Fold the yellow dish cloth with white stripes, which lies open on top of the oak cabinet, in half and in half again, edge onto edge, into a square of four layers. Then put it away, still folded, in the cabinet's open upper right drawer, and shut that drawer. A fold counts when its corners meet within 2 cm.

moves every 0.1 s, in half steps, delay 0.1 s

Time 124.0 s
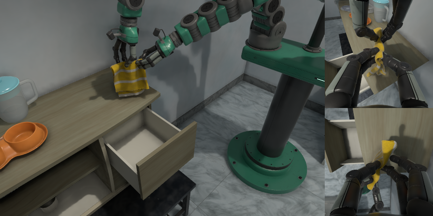C539 R456610455483598492431494572007t500496643i512532646m488509648e522534491 L469613460415548480476497597000t500508646i512493647m488493647e585550476

hold
hold
hold
hold
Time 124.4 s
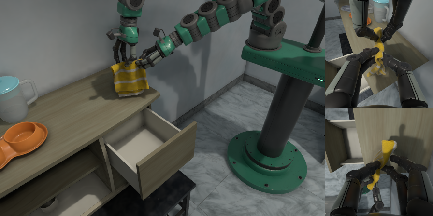C539 R456610455483598492431494572007t500496643i512532646m488509648e522534491 L469613460415548480476497597000t500508646i512493647m488493647e585550476

hold
hold
R491508503 L491510503
R480518505 L480520505
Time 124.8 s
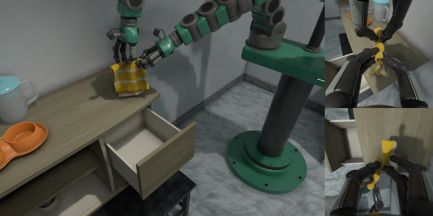C539 R456610455483598492431494572007t500496643i512532646m488509648e522534491 L469613460415548480476497597000t500508646i512493647m488493647e585550476

R471522508 L471526508
R466522510 L464526509
R459518512 L460522510
R456512511 L457520510e470544498
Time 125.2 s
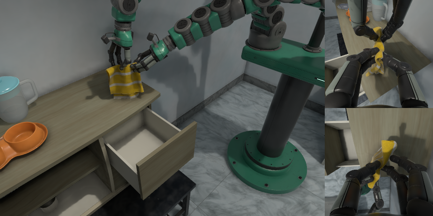C539 R449615457484598492431494572007t500496643i512532646m488509648e517541492 L463618462415548480476497597000t500508646i512493647m488493647e580556475

R460508510 L459510509
R466508507 L466504507
R480506505 L479502506
hold
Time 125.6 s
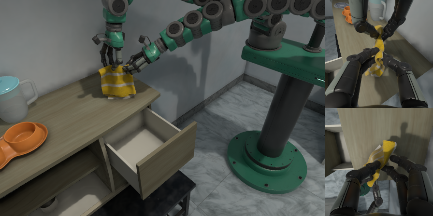C539 R441616459483598492431494572007t500496643i512532646m488509648e510553492 L455621464415549480476497597000t500508646i512493647m488493647e574564476

L497498500
hold
hold
hold
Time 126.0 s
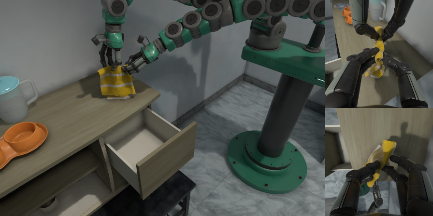C539 R441617459483598492431494572007t500496643i512532646m488509648e509555492 L454621464415548480476497597000t500508646i512493647m488493647e573565476

hold
hold
hold
hold
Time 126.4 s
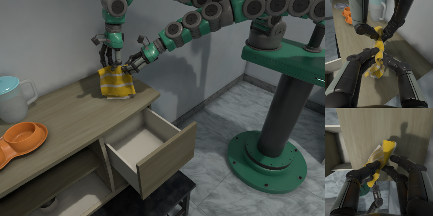C539 R441617459483598492431494572007t500496643i512532646m488509648e509555492 L454621464415548480476497597000t500508646i512493647m488493647e573565476

hold
hold
hold
hold
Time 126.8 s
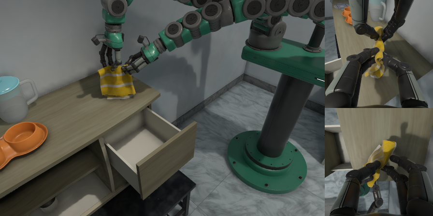C539 R441617459483598492431494572007t500496643i512532646m488509648e509555492 L454621464415548480476497597000t500508646i512493647m488493647e573565476

hold
hold
hold
hold
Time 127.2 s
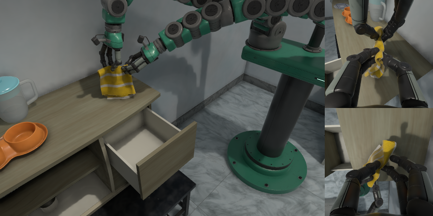C539 R441617459483598492431494572007t500496643i512532646m488509648e509555492 L454621464415548480476497597000t500508646i512493647m488493647e573565476

hold
hold
hold
hold
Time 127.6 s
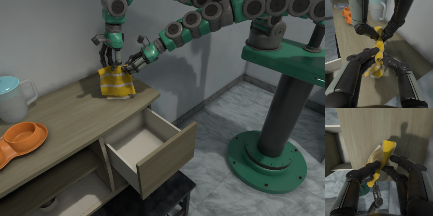C539 R441617459483598492431494572007t500496643i512532646m488509648e509555492 L454621464415548480476497597000t500508646i512493647m488493647e573565476

hold
hold
hold
hold
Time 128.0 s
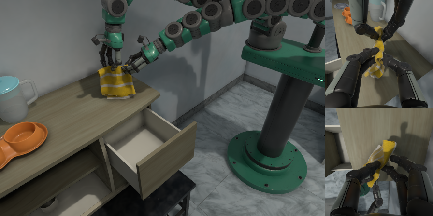C539 R441617459483598492431494572007t500496643i512532646m488509648e509555492 L454621464415548480476497597000t500508646i512493647m488493647e573565476

Le503506492
hold
Le505512487
L499498499
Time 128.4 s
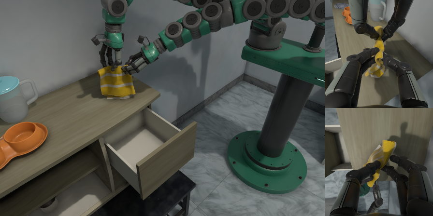C539 R441617459483598492431494572007t500496643i512532646m488509648e509555492 L454621464415548480476497597000t500508646i512493647m488493647e573566475

Le505514485
Le505520485
R499502499500496500500 L499504501500496500500
R499506499501484501500 L496508507500488500500e496544507
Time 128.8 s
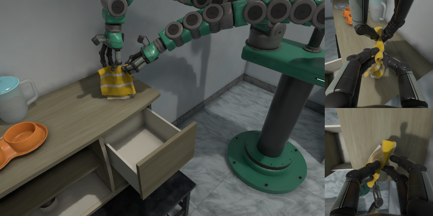C539 R441617459483598492431494572007t500496643i512532646m488509648e509555492 L454621463415548479475497597000t500508646i512493647m488493647e574569472

R499512496504476502500 L493510513501480501500e491568514
R502516496504472502500 L494512511501478501500e488572522
R500520503504474502500 L495518510501480501500
R497524514506484503500 L492524515504488504500
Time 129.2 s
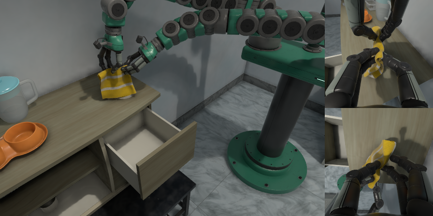C539 R441619458484598491419492559007t500496643i512532646m488509648e508556492 L453623466418549469462496593000t500508646i512494647m488493647e572581475

R492526518507492504500 L490526518507496507500
R494516514 L494518514505500506500
hold
L499498501
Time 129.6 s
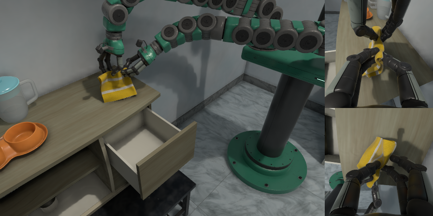C539 R440624461482598494416488553007t500496643i512532646m488509648e509555493 L452627468418547468459491591000t500508646i512494647m488493647e571590478

R500500500501500501500
hold
R500500500500500500500
hold
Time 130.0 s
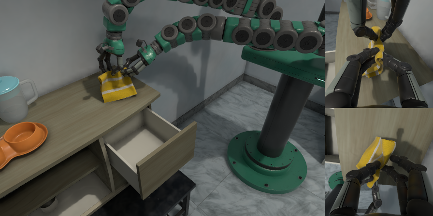C539 R440624461481598495416487553007t500496643i512532646m488509648e509554493 L452627469418547468459491591000t500508646i512494647m488493647e571591478

hold
hold
hold
hold
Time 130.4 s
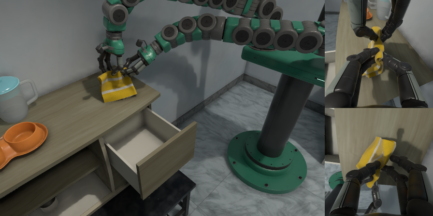C539 R440624461482598494416487553007t500496643i512532646m488509648e509554493 L452627469418547468459491591000t500508646i512494647m488493647e571591478

hold
hold
hold
hold
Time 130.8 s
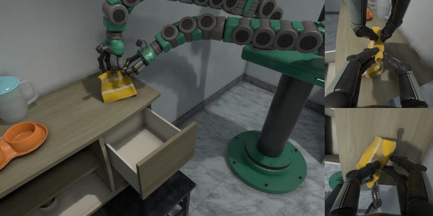C539 R440624461482598494416487553007t500496643i512532646m488509648e509554493 L452627469418547468459491591000t500508646i512494647m488493647e571591478

hold
hold
hold
hold
